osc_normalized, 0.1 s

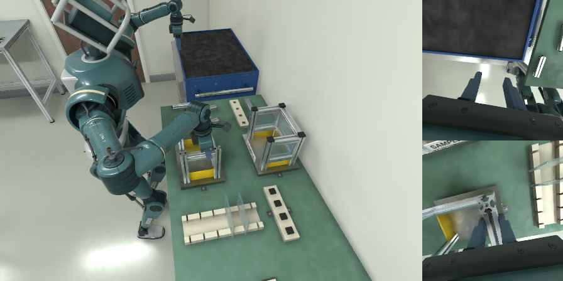R 418 -275 179, 13 1 -99, 11 -99 0, 25. L 312 467 261, 1 2 -100, -2 -100 -2, 43. Base. Camera 382 -852 857, 6 69 -73, 100 -8 0

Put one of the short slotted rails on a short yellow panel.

[-0.002, 0.000, -0.077, 0.000, 0.000, 0.000, 1.00, 0.000, 0.000, 0.000, 0.000, 0.000, 0.000, 0.22, 0.000, 0.000, 0.000]
